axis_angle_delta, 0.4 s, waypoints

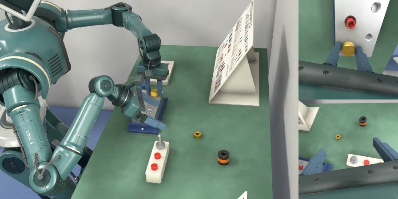R 467 -265 1035, 76 9 -64, 11 -99 0, 110. L 460 11 934, -1 1 -100, -92 39 1, 35. Base. Camera 460 -1263 1799, -1 82 -58, 100 -4 -8

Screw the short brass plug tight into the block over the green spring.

right position: 0.0 0.0 0.0
left position: 0.0 0.0 0.0; rotation: 0.00 -0.01 1.00 52.1
